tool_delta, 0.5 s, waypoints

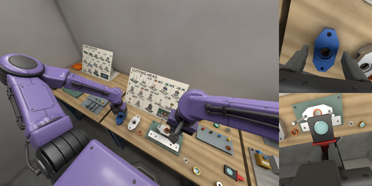R 157 423 157, 1 100 0, 87 0 -49, 17. L -137 600 347, 0 100 0, 96 0 -27, 76. Base. Camera 652, 0 73 68, 100 0 0

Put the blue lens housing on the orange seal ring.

R456481669501499500483 L500500500 B500500500
